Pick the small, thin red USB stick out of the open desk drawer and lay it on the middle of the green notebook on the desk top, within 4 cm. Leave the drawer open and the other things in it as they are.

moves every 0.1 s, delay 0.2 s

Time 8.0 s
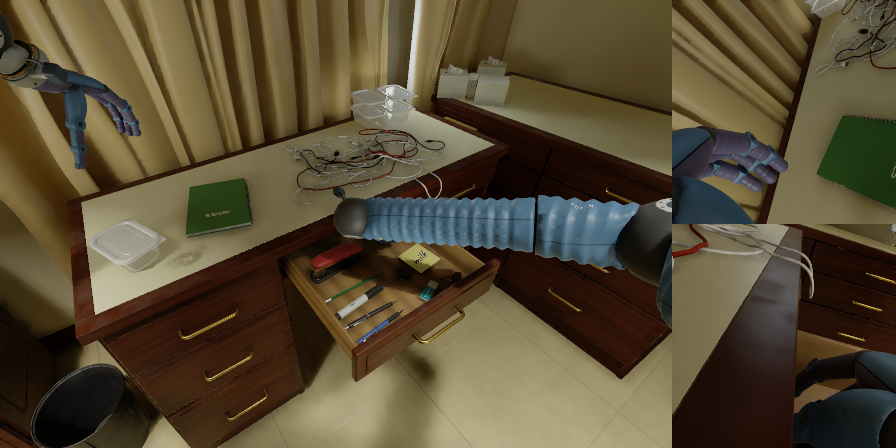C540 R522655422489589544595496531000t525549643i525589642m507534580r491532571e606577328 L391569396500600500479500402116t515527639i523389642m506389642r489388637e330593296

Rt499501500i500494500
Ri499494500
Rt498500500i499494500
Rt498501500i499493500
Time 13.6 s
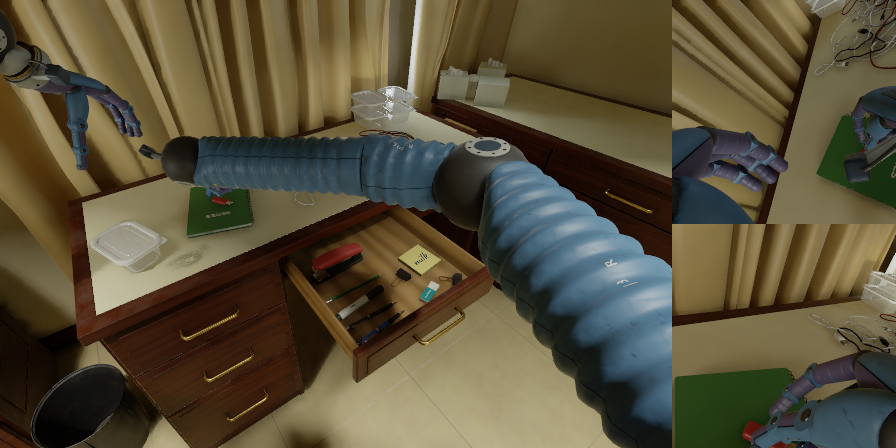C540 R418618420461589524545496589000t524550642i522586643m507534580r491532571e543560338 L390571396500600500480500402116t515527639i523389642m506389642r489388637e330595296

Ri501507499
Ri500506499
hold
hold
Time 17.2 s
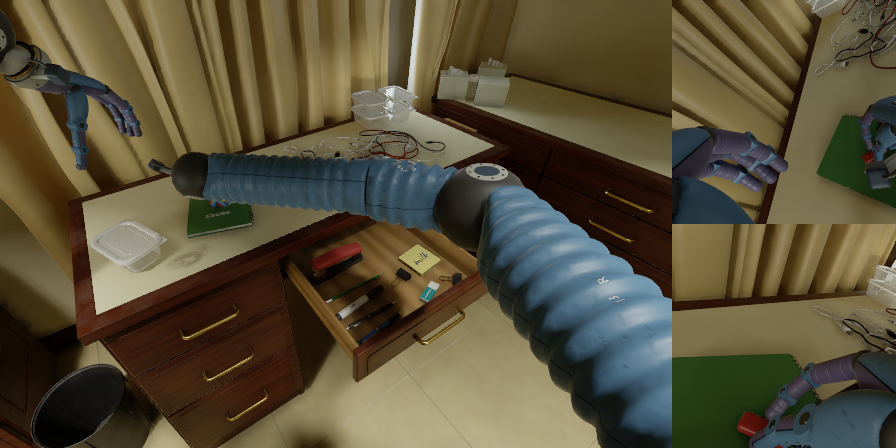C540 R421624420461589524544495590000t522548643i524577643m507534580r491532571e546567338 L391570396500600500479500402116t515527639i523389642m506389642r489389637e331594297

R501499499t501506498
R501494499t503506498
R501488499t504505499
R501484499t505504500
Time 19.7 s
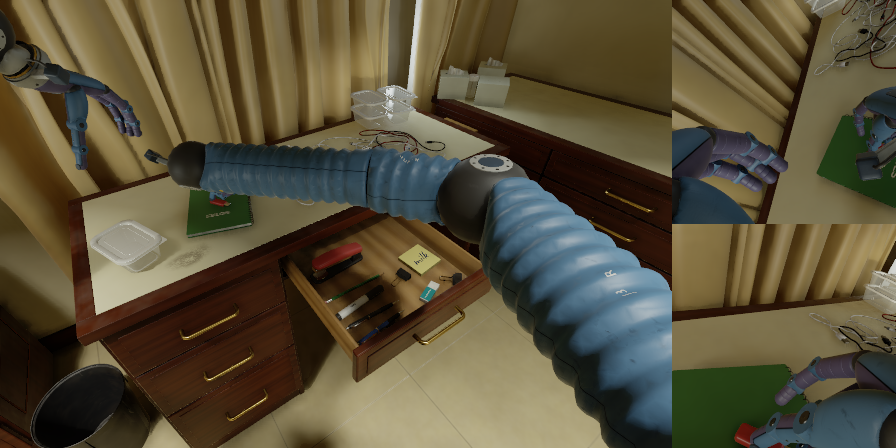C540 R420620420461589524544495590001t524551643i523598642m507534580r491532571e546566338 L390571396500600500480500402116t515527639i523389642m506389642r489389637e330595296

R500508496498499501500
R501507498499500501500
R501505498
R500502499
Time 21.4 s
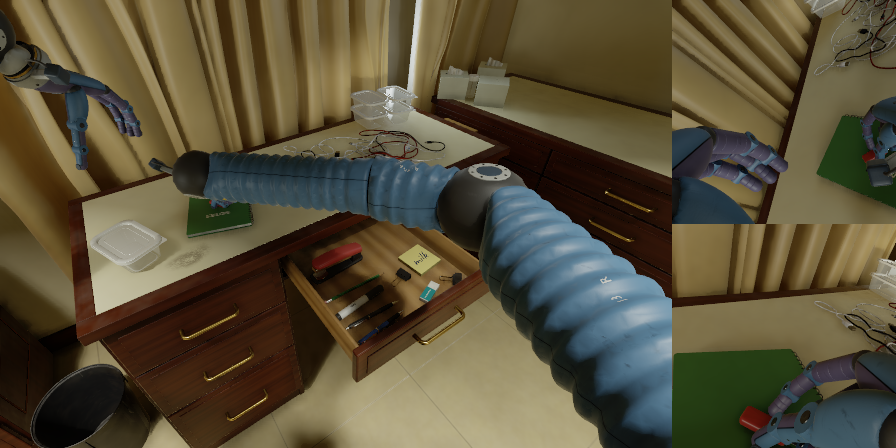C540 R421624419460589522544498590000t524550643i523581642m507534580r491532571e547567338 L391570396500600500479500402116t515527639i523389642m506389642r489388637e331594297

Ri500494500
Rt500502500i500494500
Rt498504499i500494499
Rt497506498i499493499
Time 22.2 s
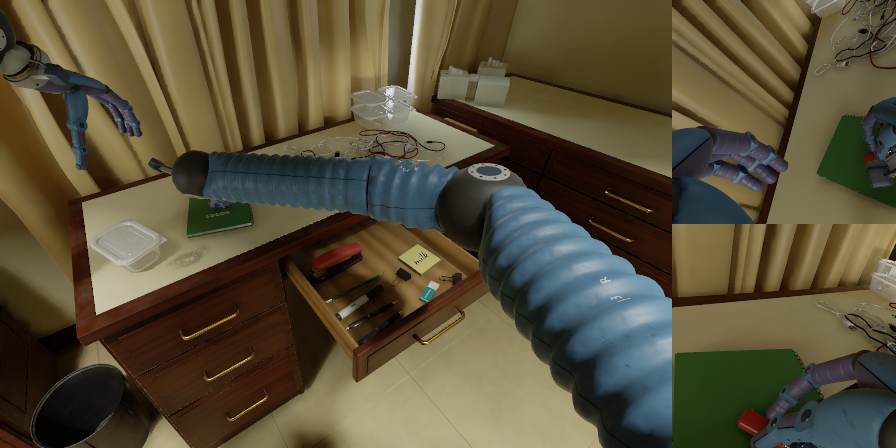C540 R419624418460589522543498590000t521549642i523577642m507534580r491532571e546568338 L390571396500600500480500402116t515527639i523389642m506389642r489388637e330595296

R501487498
R501491498
hold
hold
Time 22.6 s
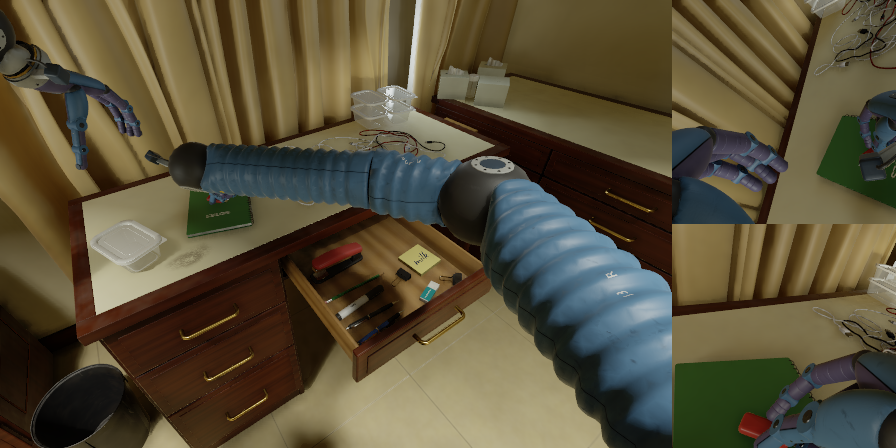C540 R419620418460589522543498590000t520549642i523577642m507534580r491532571e546566338 L390571396500600500480500402116t515527639i523389642m506389642r489388637e330595296

R501504501
R502510501
R502510501
R501507500
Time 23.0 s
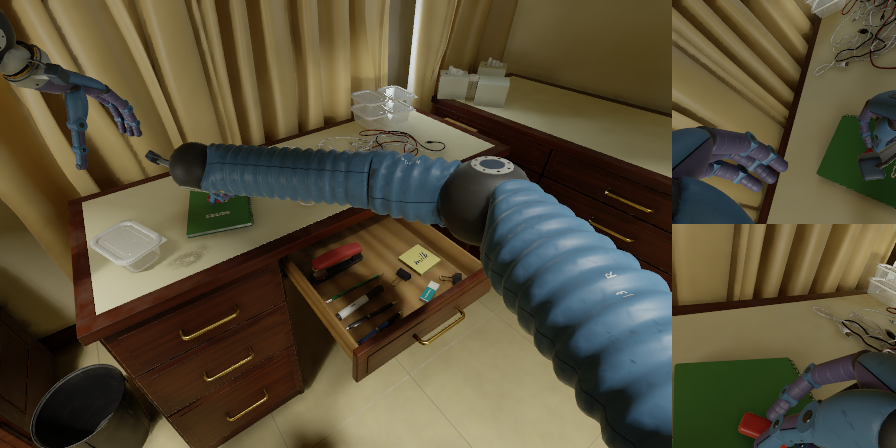C540 R420623419460589522543498590000t520549642i523577642m507534580r491532571e546567338 L390571396500600500480500402116t515527639i523389642m506389642r489388637e330595296

hold
hold
Rt506501501i500496500
Ri500494499
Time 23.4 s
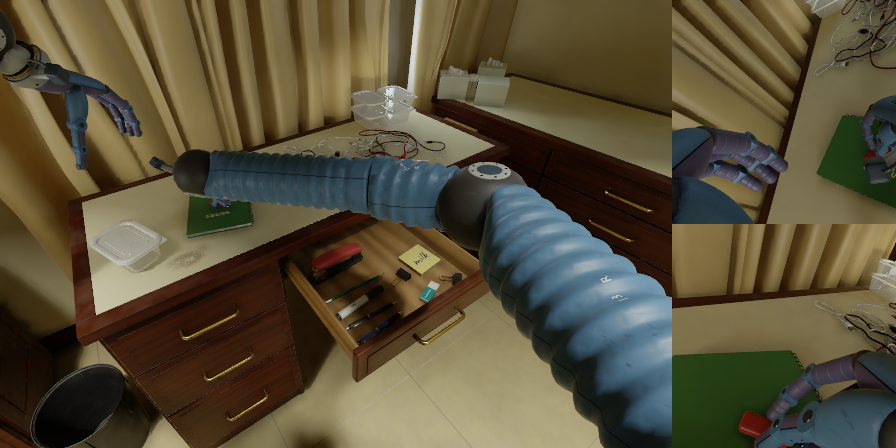C540 R420625419460589522543498590000t520549642i523577642m507534580r491532571e546568338 L390571396500600500480500402116t515527639i523389642m506389642r489388637e330595296

Rt505494501i500506500
Rt503492500i498508500
Rt501493500
Rt498498500i497508500
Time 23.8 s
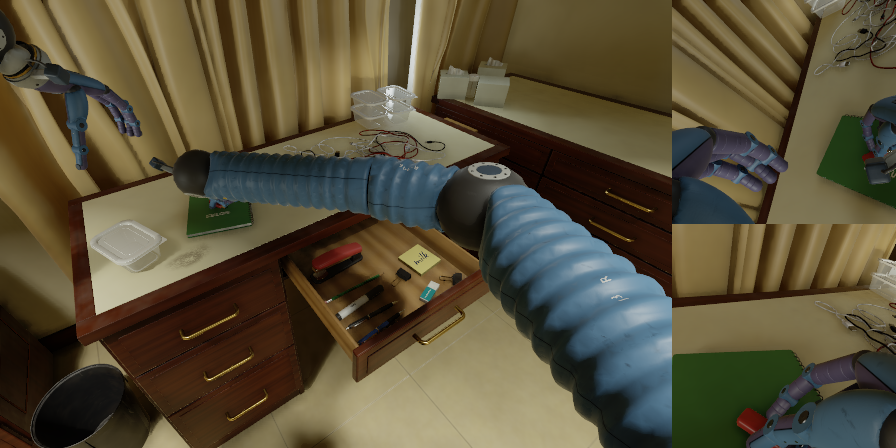C540 R420625419460589522543498590000t526543643i523582642m507534580r491532571e546568338 L390571396500600500480500402116t515527639i523389642m506389642r489388637e330595296

Rt497502500i498508500
Ri499508500
Ri501508500
Rt499501500i503508500
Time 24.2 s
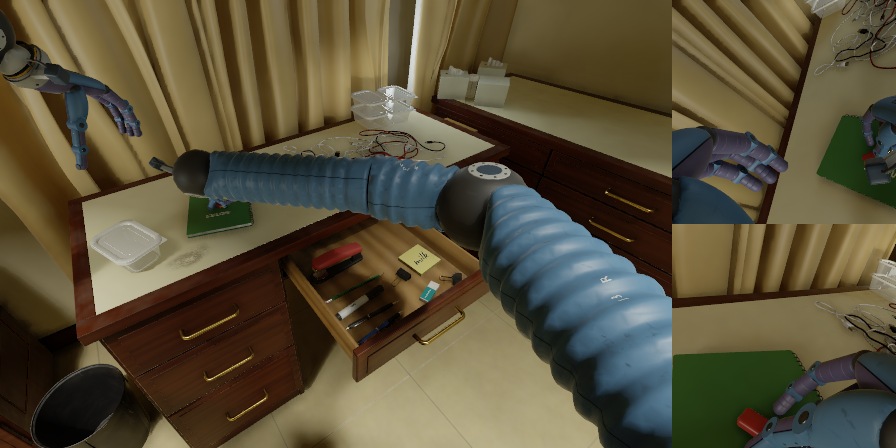C540 R420625419460589522543497590006t524542643i520591643m507534580r491532571e546568338 L390571396500600500480500402116t515527639i523389642m506389642r489388637e330595296

Ri504508500
Ri502508499
Rt499501499
Rt499502499i499503500
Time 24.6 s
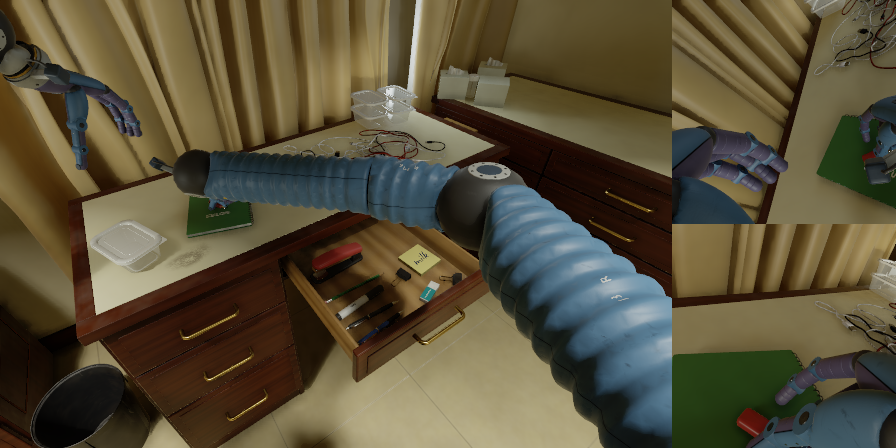C540 R420625419460589522543498590011t523542643i524601642m507534580r491532571e546568338 L390571396500600500480500402116t515527639i523389642m506389642r489388637e330595296

Rt499501499
R501497498t500499501i499501501
R501491497t500498501i500502500
R502483496t500498501
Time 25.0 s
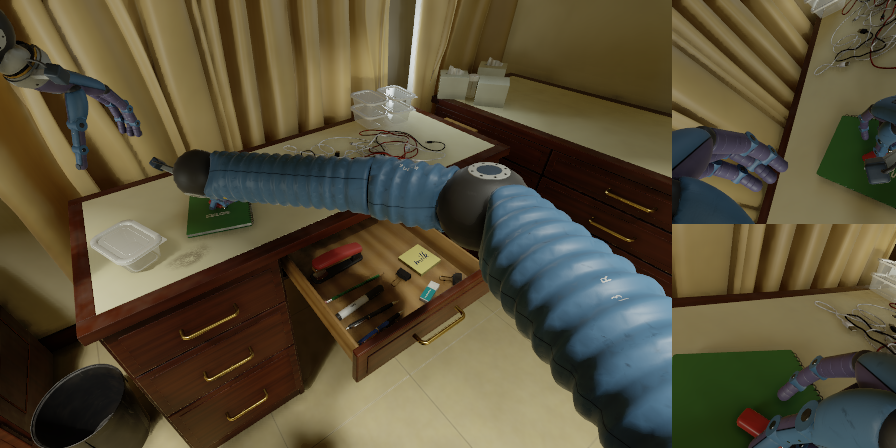C540 R420625419460589522543498590011t522543643i523605642m507534580r491532571e546568338 L390571396500600500480500402116t515527639i523389642m506389642r489388637e330595296

R505472493e502493501
R509465489
R513459484t500499500
R516457481
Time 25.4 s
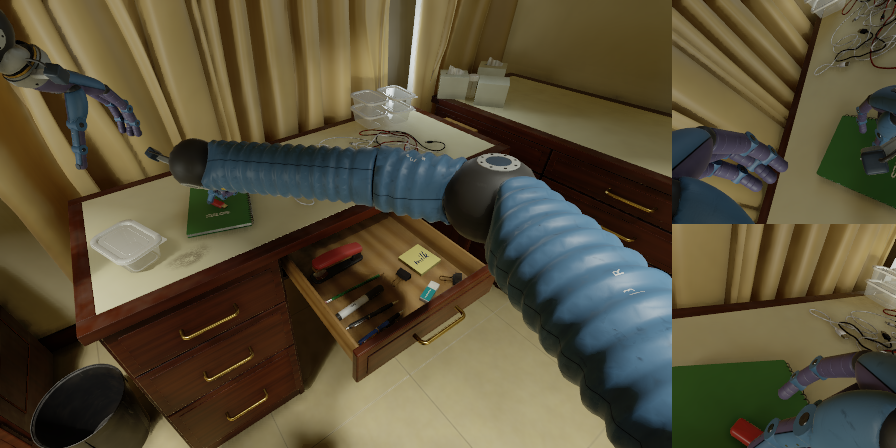C540 R422615416460589522543498590014t522542643i523606642m507534580r491532571e549564338 L390571396500600500480500402116t515527639i523389642m506389642r489388637e330595296

R517462481
R516469483
R513478487
R509484491
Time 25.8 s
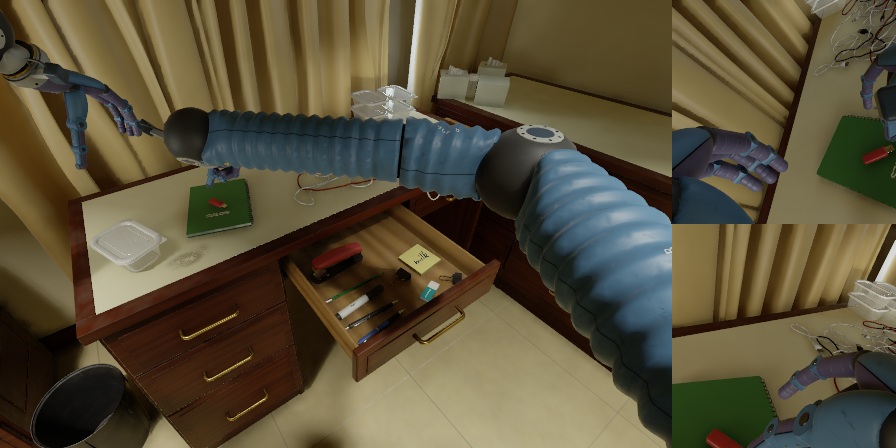C540 R428600409460589522543497590014t522541643i523606642m507534580r491532571e558555339 L390571396500600500480500402116t515527639i523389642m506389642r489389637e330595296

R504491495
hold
hold
hold
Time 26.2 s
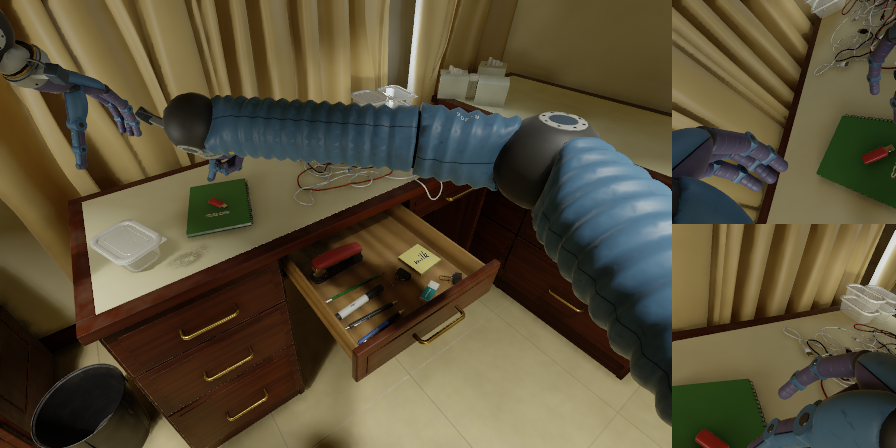C540 R431595407460589522544498590014t522541643i523606642m507534580r491532571e562551339 L391570396500600500479500402116t515527639i523389642m506389642r489388637e331593297

R501498498
hold
R501498499
hold
hold
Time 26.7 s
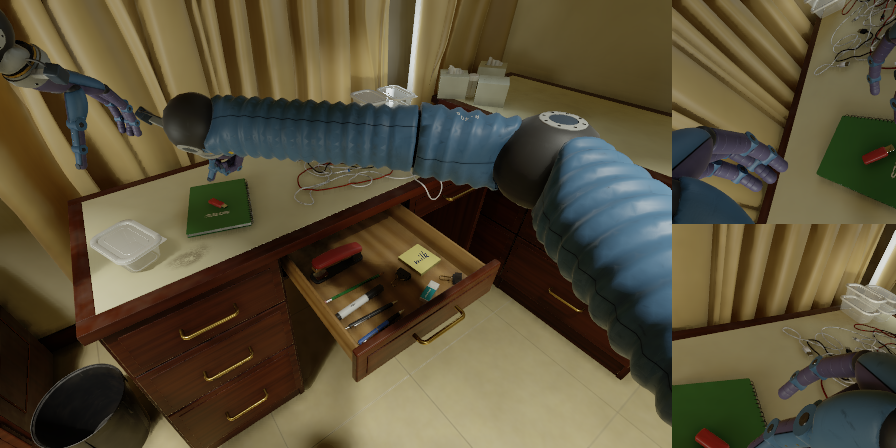C540 R430596407460589522543498590014t522541643i523606642m507534580r491532571e561553339 L390571396500600500480500402116t515527639i523389642m506389642r489388637e330595296

hold
hold
hold
hold
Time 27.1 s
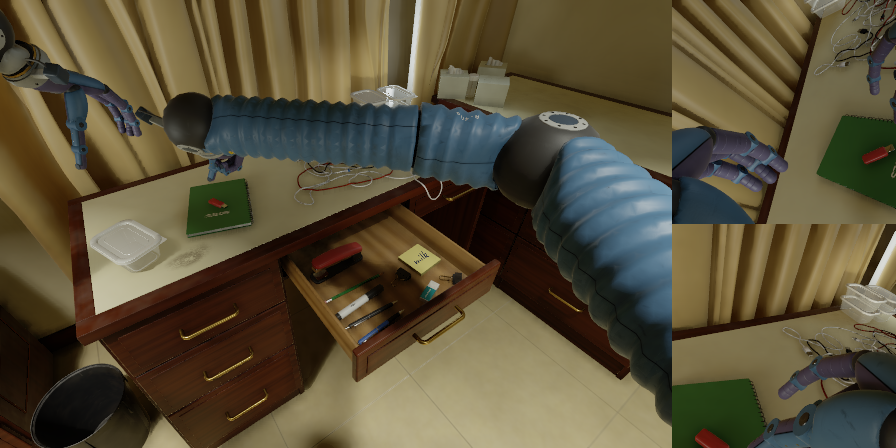C540 R430596407460589522543498590014t522541643i523606642m507534580r491532571e561553339 L390571396500600500480500402116t515527639i523389642m506389642r489389637e330595296

hold
hold
hold
hold
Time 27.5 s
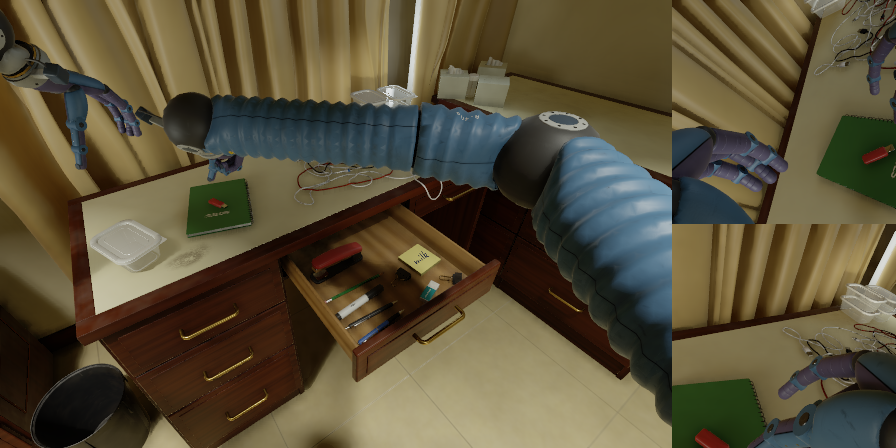C540 R430596407460589522543498590014t522541643i523606642m507534580r491532571e561553339 L390571396500600500480500402116t515527639i523389642m506389642r489389637e330595296

done
